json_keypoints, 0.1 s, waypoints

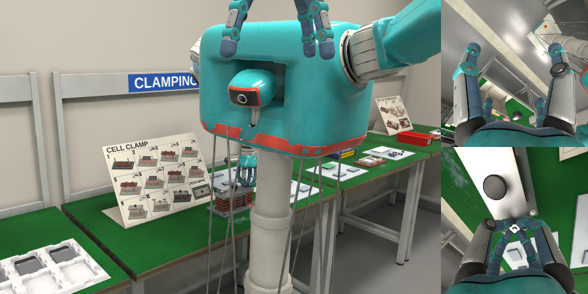R -259 -351 89, 0 1 -100, -90 -43 0, 11, tips 0 -12 123, 12 0 123, 0 12 122, -12 0 123. L 426 335 616, 0 0 -100, 0 -100 0, 126, tips 0 73 123, 73 0 123, 0 -73 123, -73 0 123. Base. Camera 778 636 614, -65 -72 -25, -75 67 2
{"right": {"points": [-258.4, -351.5, 209.3, -244.9, -344.2, 89.3, -273.0, -357.4, 89.3], "thumb": [0.0, -12.5, 122.7], "index": [12.3, 0.0, 123.3], "middle": [0.0, 11.9, 122.5], "ring": [-11.7, 0.0, 123.3]}, "left": {"points": [426.3, 335.4, 736.2, 426.2, 262.3, 616.1, 426.2, 408.4, 616.2], "thumb": [0.0, 72.7, 123.1], "index": [72.8, 0.0, 123.1], "middle": [0.0, -72.8, 123.1], "ring": [-72.8, 0.0, 123.1]}, "base": [0.0, 0.0, 0.000]}

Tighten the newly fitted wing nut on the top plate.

{"right": {"points": [-258.0, -351.5, 210.4, -248.3, -350.1, 90.4, -268.2, -351.3, 90.4], "thumb": [0.0, -2.0, 117.3], "index": [-4.8, -2.0, 113.3], "middle": [1.0, -2.4, 114.4], "ring": [6.1, -2.0, 112.5]}, "left": {"points": [426.5, 335.5, 736.1, 426.4, 262.4, 616.1, 426.5, 408.5, 616.0]}, "base": [0.1, 0.0, 0.000]}
